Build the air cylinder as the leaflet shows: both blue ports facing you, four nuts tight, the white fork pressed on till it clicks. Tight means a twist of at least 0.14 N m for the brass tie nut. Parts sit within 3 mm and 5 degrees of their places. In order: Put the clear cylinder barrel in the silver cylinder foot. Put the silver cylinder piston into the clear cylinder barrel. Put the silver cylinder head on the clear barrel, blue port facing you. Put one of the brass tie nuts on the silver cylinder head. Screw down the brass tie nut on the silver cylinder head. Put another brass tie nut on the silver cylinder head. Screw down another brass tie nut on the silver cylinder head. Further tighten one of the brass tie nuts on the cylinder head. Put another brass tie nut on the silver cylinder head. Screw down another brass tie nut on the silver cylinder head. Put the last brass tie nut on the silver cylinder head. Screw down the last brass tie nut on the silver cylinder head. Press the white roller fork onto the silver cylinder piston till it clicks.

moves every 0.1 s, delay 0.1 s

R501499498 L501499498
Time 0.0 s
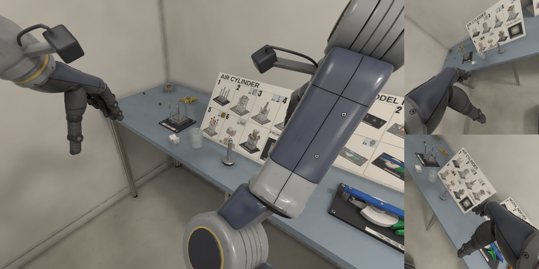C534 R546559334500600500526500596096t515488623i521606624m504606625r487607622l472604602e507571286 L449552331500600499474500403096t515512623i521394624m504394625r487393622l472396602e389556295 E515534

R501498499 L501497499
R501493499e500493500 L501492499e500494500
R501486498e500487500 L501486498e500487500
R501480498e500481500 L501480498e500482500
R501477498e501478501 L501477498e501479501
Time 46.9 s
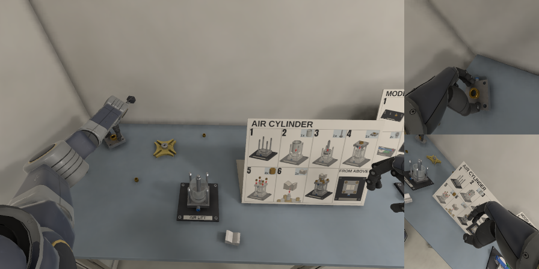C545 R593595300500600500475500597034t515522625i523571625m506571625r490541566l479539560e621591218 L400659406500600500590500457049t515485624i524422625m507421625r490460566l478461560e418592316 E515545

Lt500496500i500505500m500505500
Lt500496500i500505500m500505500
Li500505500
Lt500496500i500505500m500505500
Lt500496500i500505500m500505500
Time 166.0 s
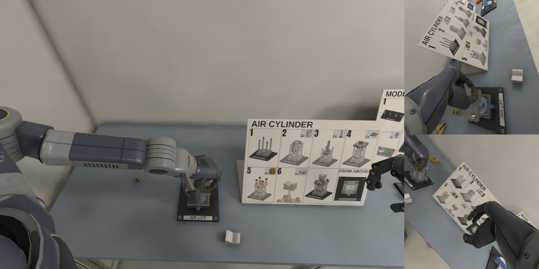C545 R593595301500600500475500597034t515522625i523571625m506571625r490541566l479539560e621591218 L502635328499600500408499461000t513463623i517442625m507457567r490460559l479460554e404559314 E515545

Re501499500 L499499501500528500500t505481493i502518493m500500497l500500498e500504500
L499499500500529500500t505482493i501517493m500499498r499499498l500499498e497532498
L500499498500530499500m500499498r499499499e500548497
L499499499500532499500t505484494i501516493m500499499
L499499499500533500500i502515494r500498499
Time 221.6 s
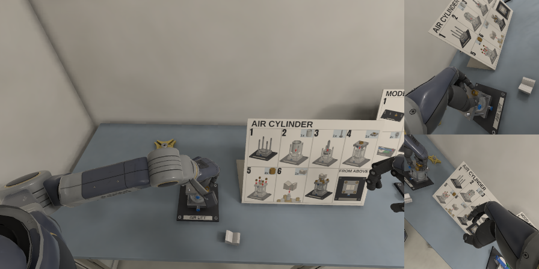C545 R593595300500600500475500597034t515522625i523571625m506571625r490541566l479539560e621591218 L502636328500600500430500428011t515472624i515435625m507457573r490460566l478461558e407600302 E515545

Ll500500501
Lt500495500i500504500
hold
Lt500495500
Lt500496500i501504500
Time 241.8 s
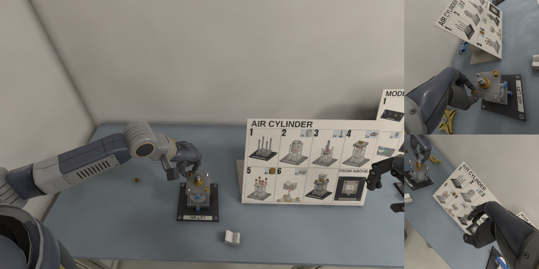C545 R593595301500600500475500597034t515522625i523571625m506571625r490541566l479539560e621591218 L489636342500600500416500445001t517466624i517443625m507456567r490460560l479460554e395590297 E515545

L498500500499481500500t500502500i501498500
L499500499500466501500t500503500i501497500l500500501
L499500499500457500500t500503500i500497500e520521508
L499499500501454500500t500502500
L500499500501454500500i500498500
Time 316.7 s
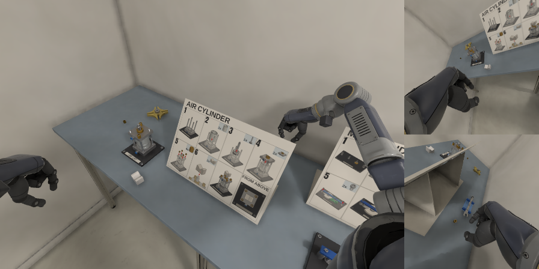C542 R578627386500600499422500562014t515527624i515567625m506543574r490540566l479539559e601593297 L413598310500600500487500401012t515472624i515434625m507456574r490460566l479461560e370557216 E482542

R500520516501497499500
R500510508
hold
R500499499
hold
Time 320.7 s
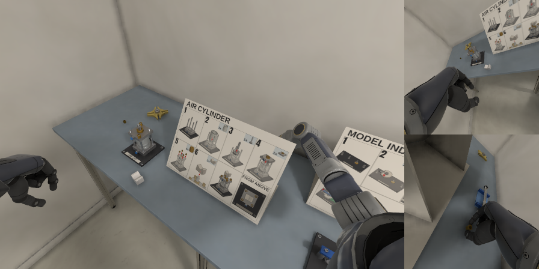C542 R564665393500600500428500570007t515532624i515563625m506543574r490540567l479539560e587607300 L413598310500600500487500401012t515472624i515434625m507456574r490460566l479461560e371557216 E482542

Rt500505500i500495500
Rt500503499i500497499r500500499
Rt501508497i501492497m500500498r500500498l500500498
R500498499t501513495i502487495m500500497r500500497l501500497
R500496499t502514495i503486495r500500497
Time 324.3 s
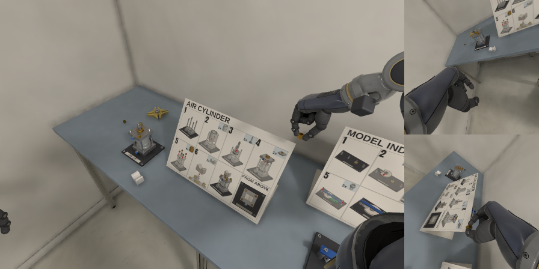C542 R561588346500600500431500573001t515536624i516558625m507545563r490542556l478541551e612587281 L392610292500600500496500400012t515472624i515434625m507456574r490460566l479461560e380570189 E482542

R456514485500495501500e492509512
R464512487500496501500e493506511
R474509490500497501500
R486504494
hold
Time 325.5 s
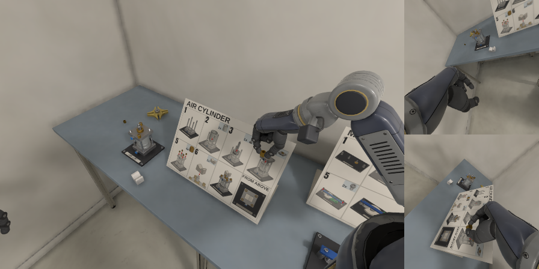C542 R539595339500600500426500567001t515536624i516558625m507545563r490542556l478541551e608591286 L392610291500600500496500400012t515472624i515434625m507456574r490460566l479461560e380570189 E482542

hold
B501501499
B503505495
L500500499 B507512490
B511518484
R496499500500500499500 B515524479
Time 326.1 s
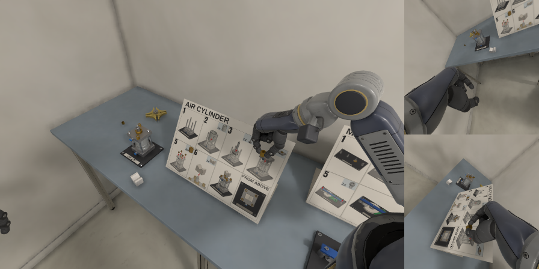C542 R539595339499600500426499567001t515536624i516558625m507545563r490542556l478541551e607592287 L391610292500600501496501400012t515472624i515434625m507456574r490460566l479461560e380570188 E482542

B518529475
B521534470
B524539466
B528543462
R499500499 B531547458
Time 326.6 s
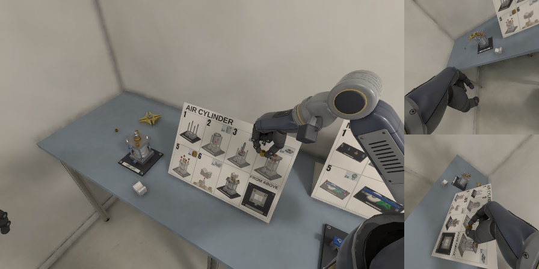C542 R539595340500600500426500567001t515536624i516558625m507545563r490542556l478541551e609591288 L391610292500600501496501400012t515472624i515434625m507456574r490460566l479461560e382570187 E482542

B533550454
B535553452
B536556450
B538558448
B539559447
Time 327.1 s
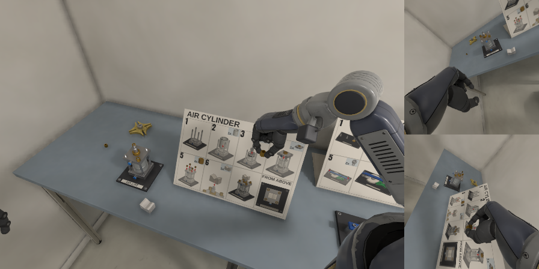C542 R539595340500600500426500567001t515536624i516558625m507545563r490542556l478541551e610591288 L391610292500600500496500400012t515472624i515434625m507456574r490460566l479461560e384570186 E482542

B539559446
B539560446
B539559446
B539558447
B538557449
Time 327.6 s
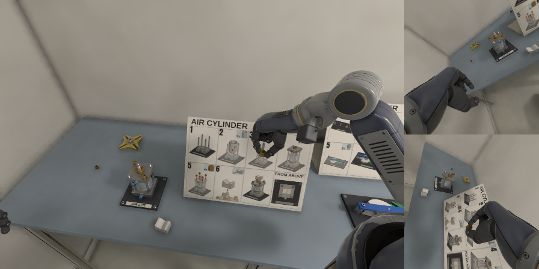C542 R539595340500600500426500567001t515536624i516558625m507545563r490542556l478541551e611591288 L392611292500600500496500400012t515472624i515434625m507456574r490460566l479461560e385570186 E482542

Rt503514495r500501500 B536555451
B533552454
B531548457
B529545460
B526541463
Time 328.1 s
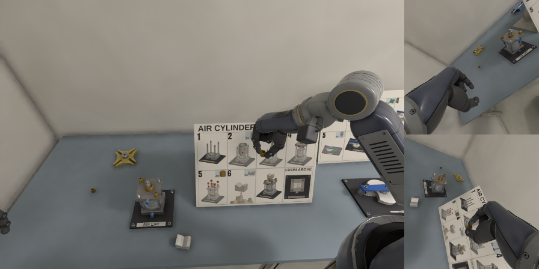C542 R539595339500600500426500567001t516536624i516558625m507545563r490543556l478541551e611591288 L392611291501600500496500400012t515472624i515434625m507456574r490460566l479461560e384570186 E482542

B523536467
B520531472
B516526477
B512520482
B509515487
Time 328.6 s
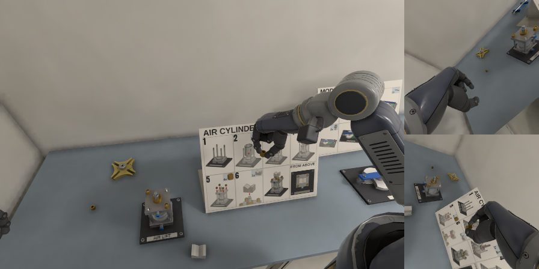C542 R539595339500600500426500567001t516536624i516558625m507545563r490543556l478541551e610591286 L392611291501600500496500400012t515472624i515434625m507456574r490460566l479461560e382570187 E482542

B505509493
hold
hold
hold
hold
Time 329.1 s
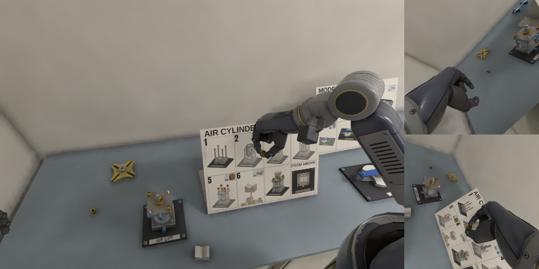C542 R539595339500600500426500567001t516536624i516558625m507545563r490543556l478541551e608591286 L392610291500600500496500400012t515472624i515434625m507456574r490460566l479461560e380570188 E482542

hold
Rt501513496
hold
hold
hold
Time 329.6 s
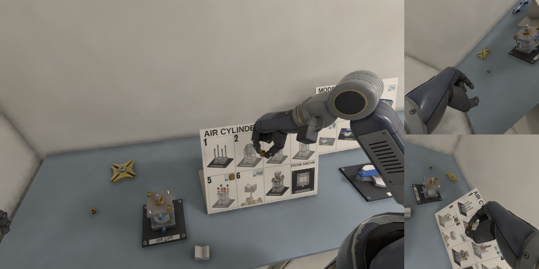C542 R539595339500600500426500567001t515536624i516558625m507545563r490543556l478541551e608591286 L392611291500600500496500400012t515472624i515434625m507456574r490460566l479461560e380570188 E482542

R489505498500494500500
R477510498500487500500
R470512499500484500500
R469513498500483500500
R469513497500482500500
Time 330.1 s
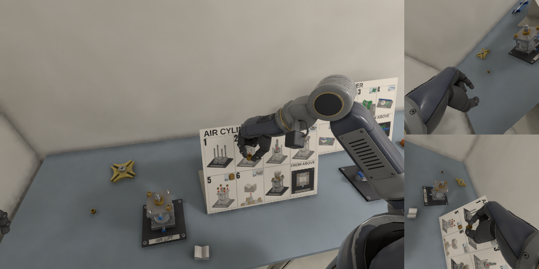C542 R529600339500600500414500552001t515536624i516558625m507545563r490543556l478541551e605593292 L392610291500600500496500400012t515472624i515434625m507456574r490460566l479461560e380570189 E482542

R469512497500483501500e486502518
R469513497500483501500
R470513498501483501500
R470513498501483500500
R469513498500483500500
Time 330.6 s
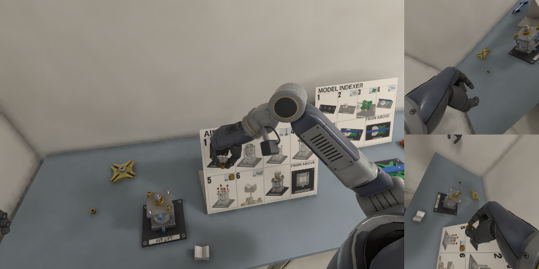C542 R512607338500600500402500521001t515536624i516558625m507545563r490543556l478541551e596595302 L392611291500600500496500400012t515472624i515434625m507456574r490460566l479461560e380570188 E482542

R469512498500483501500
R469512497500482501500
R470513497500483500500e477496520
R470513498500483500500
R470512498501483501500
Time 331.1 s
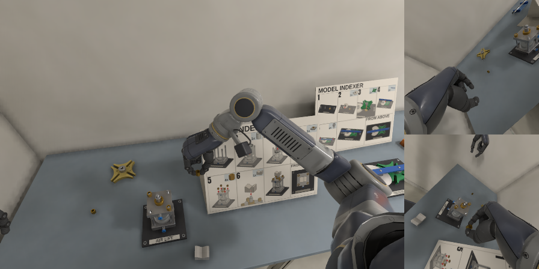C542 R494614338500600499401500488001t515536624i516558625m507545563r490543556l478541551e584595313 L392610291500600500496500400012t515472624i515434625m507456574r490460566l479461560e380570188 E482542

R469513498501483501500
R470513498500483500500
R470513498500483500500
R472516498500484501500
R476520498500486501500
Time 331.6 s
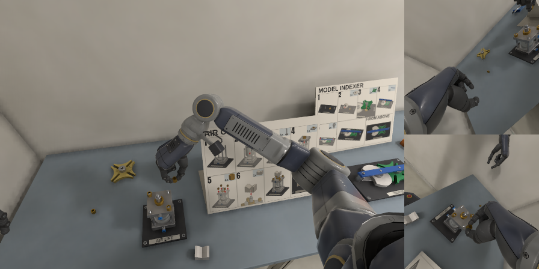C542 R476623337500600499411500454001t515536624i516558625m507545563r490543556l478541551e564595322 L392610291500600500496500400012t515472624i515434625m507456574r490460566l479461560e380570188 E482542

R487522498501492500500e486503502
R497520499e497505498
R502512499e501505497
R502504499
hold
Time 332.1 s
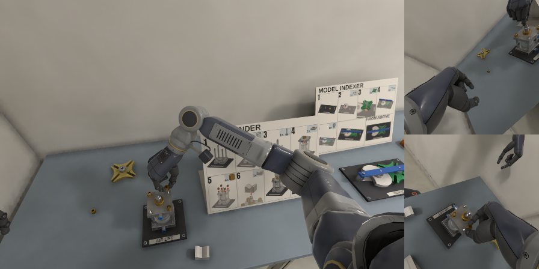C542 R472632337500600500415500448001t515536624i516558625m507545563r490543556l478541551e560597322 L392611291500600500496500400012t515472624i515434625m507456574r490460566l479461560e380570188 E482542

hold
R501503500
R501506500
R502506500
R502505500
R501505499
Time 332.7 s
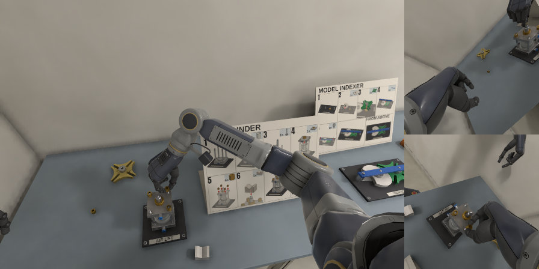C542 R472634337500600500415500448001t515536624i516558625m507545563r490543556l478541551e561598322 L392611291500600500496500400012t515472624i515434625m507456574r490460566l479461560e380570188 E482542

R501504499
hold
hold
hold
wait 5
R502499499500515500500t502522491i504478490m500500501
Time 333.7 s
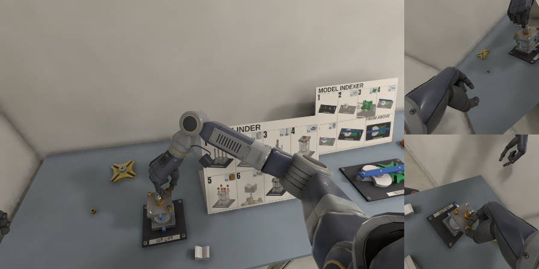C542 R472636337500600500415500448001t515536624i516558625m507545563r490543556l478541551e561599321 L392611291500600500496500400012t515472624i515434625m507456574r490460566l479461560e380570188 E482542

R502499499500530500500t504533484i507467482
R502499499500540500500t504534483e523511486
R502499498500546500500i505467481
R502499499500549501500t508533483m500500499
R502499500500549501500
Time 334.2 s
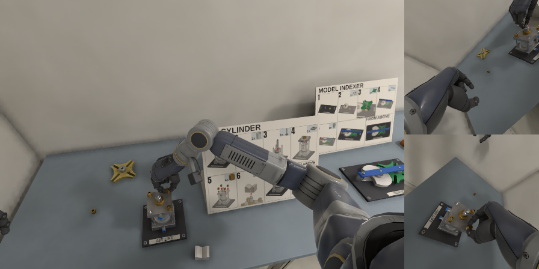C542 R472636337501600500400501501000t511537624i516558625m507545564r490543556l478541551e569603316 L392611291500600501496501400012t515472624i515434625m507456574r490460566l479461560e380570188 E482542

R502499500500551500500
R502499500500553499500
R502499499501553499500
R502499499501551499500t510533484e459507505
R502499499500546500500
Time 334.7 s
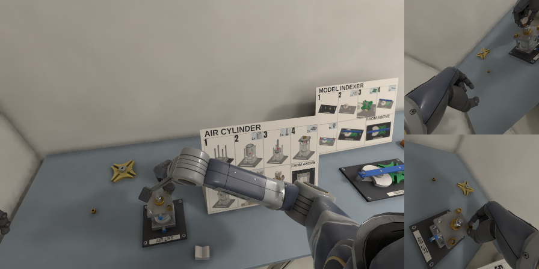C542 R472636337499600500452500588000t512537623i516558625m507545563r490543556l478541551e557613312 L392611291500600500496500400012t515472624i515434625m507456574r490460566l479461560e381570188 E482542

R502499499500540499500
R502499498500528499500e471498504
R502499498500512499500
hold
hold
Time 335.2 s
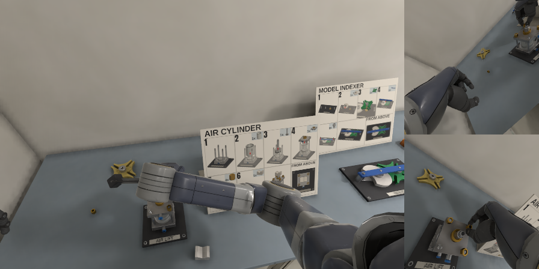C542 R472635337500600500501500600000t514537624i516558625m507545563r490543556l478541551e546613313 L392611291500600500496500400012t515472624i515434625m507456574r490460566l479461560e381570188 E482542

Rt505525490i504476489
R501499498500495500500t501507498i501493498
R501500498500476500500t499499500i500501500
R502500498499456500500t499498500i500502500e542498498
R502500499499447500500t499497500i500502500
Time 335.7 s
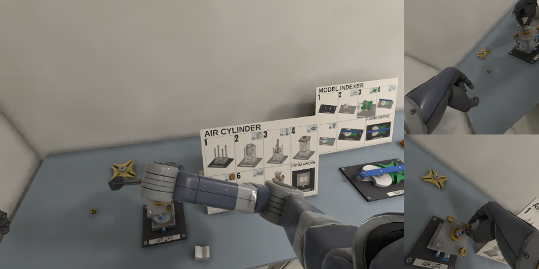C542 R472635337500600500486500599002t516536624i516560626m507545563r490543556l478541551e550613313 L392611291500600500496501400012t515472624i515434625m507456574r490460566l479461560e381570188 E482542

R501500499500445500500t499495500i500503500m500500501e544489498
R501499499500446501500t500494500i500504499m500500502r500500503l501498503
R501499499500448501500i499504499m500499507r500498506l500498505
R501500500500450501500i499502500r500499504l500499504
R501499500499450501500i499499500m499500506r500498506l500499502
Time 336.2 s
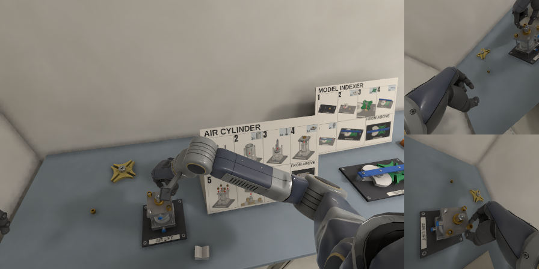C542 R472636336501600500409501542011t515529624i516565625m507544565r490543559l479540554e569607313 L392610291500600501496501400012t515472624i515434625m507456574r490460566l479461560e380570188 E482542

R501499500499449501500m499500502l500500502
R500499500499448501500m500500502r500498503
R499498500499459501500m500500502r500500502
R499498499500480501500l501500502
R501499499m500500502r500500501
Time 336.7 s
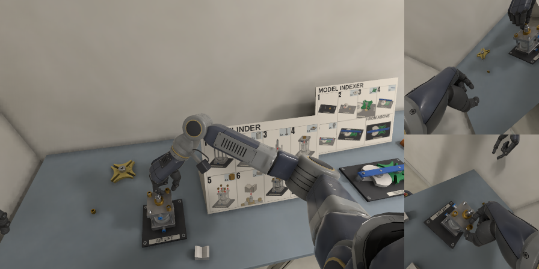C542 R472636337500600500410500456011t515529624i515565625m506544571r490540565l478539557e563598321 L392610291500600500496500400012t515472624i515434625m507456574r490460566l479461560e380570188 E482542

Rm500500502
Rm500500502l500500501
hold
hold
R501501500
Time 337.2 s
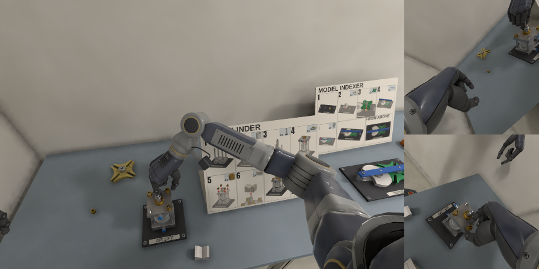C542 R472635337500600500412500452011t515529624i515565625m506544574r490540566l479539559e562598321 L392610291500600501496501400012t515472624i515434625m507456574r490460566l479461560e380570188 E482542

hold
hold
hold
R501499499500489500500
R500499500500479500500e483489510
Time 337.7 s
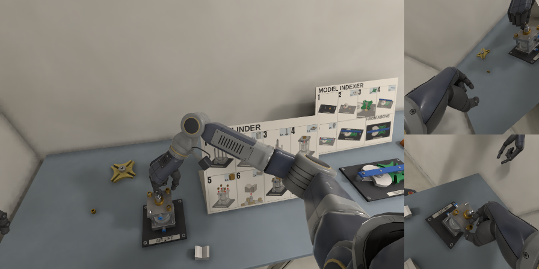C542 R472636337500600500413500450011t515529624i515565625m506544574r490540566l479539559e562598321 L392610291500600500496501400012t515472624i515434625m507456574r490460566l479461560e380570188 E482542

R500498500500484500500
R501499498500494500500
hold
Ri500502501
Rt500504500i500498501
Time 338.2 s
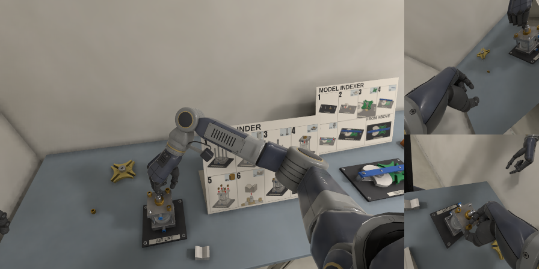C542 R472635337500600500424500435010t515529624i515563625m506544574r490540566l479539559e558595323 L392610291500600500496500400012t515472624i515434625m507456574r490460566l479461560e381570188 E482542

Ri500497500
R501500499500501500500t500505500i501495500
R501500500500502500500t500504500i501496500
R501500500500504500500t500503499i500497499
R501499499500515500500t501513496i502487495m500500498r500500498l500500499
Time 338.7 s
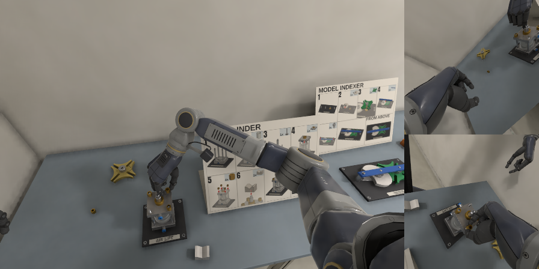C542 R472635337500600500423500437004t515533624i516559626m506544574r490540566l479539559e558595324 L392610291500600500496501400012t515472624i515434625m507456574r490460566l479461560e380570188 E482542

R501500499500528500500t502522491i504478490m500500497r500500497l500500497
R502500499500540500500t503525490i505476489l501500497e527511486
R502499499501548500500t504526488i505475488m500500497r500500497e525516481
R501499499501551500500t504525489m500500497r500500497l501501498e514525478
R501499500500551501500t504524490i504476489m500500497l500500498
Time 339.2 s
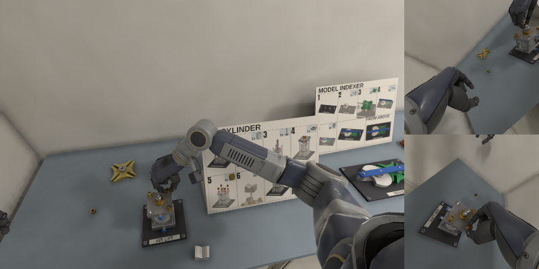C542 R472636337501600500400501508000t514536623i516557625m506544570r490540562l479540556e569605315 L392611291500600500496500400012t515472624i515434625m507456574r490460566l479461560e380570188 E482542

R501499500500551501500t504523491i504477490m500500497r500500497l500500498
R501499499500552500500t504521491i503478490m500500497r500500497l500500498
R501500499500552499500t505520492i502480491m500500497l500501498
R501500499500551499500t506518493i500482492m500500497r500501498l500501498
R501499499501547499500t507516494i499483493m500500497e463501508
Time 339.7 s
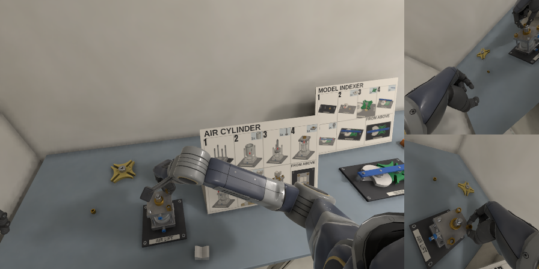C542 R472636337499600499449500586000t513536623i516558625m507544565r491540558l479540553e559614310 L392610291500600500496500400012t515472624i515434625m507456574r490460566l479461560e380570188 E482542

R502499500501541499500t506516494i503484493m500501498r499501499l500501499
R502499499500528499500m500501498r499501499l500501499e474497506
R501499499500513500500t503516494i502485494
Rt503517494i502483493r500501499
Rt503520492i503481492r500501499
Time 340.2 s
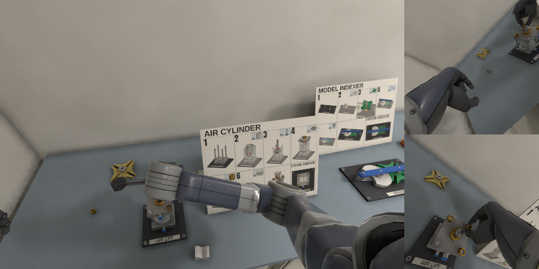C542 R472636337499600500490500600001t516535623i516558625m507545563r490542557l478542551e549613313 L392611291500600500496500400012t515472624i515434625m507456574r490460566l479461560e380570188 E482542

Rt503521492i504480491
Rt503522492i504479491r500501499
R501499499
Rt503522491
R501498499
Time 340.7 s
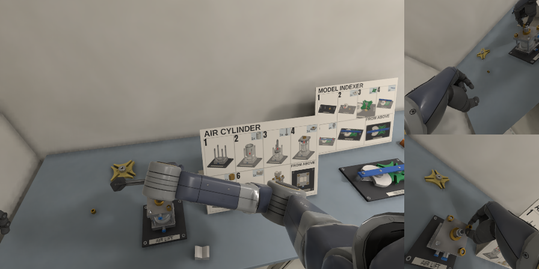C542 R472636337499600500490500599001t516536624i516558625m507545563r490543556l478542551e549613313 L392611291500600500496500400012t515472624i515434625m507456574r490460566l479461560e380570188 E482542

Rt503520492i503480492
Rt503519493i503481492
Rt503518494i503482493
Rt502512496i502487496
R501499499500499500500t501504499i501496499
R501499499500494500500t500499500i500501500
R501499499500474500500t500498500i500502500
R501500499500455500500t500497499i499503499e541495498
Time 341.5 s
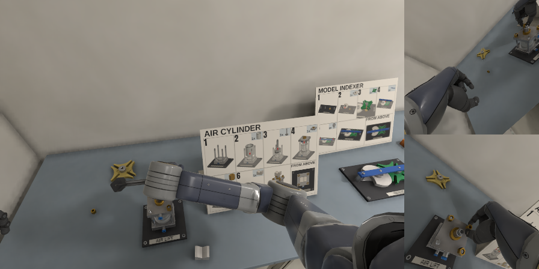C542 R472636337500600500486500599003t516534624i516559626m507545562r490543556l478542551e550613313 L392611291500600500496501400012t515472624i515434625m507456574r490460566l479461560e380570188 E482542

R502500499500447500500t500497499i499503499
R502499499500445500500t500497500
R502499499500447501500m500500501r500500501
R501499500500450501500t500498501i500501501m500500502r500497503l500499504
R501499500499452501500i500501501m500499507r500498506l500499503
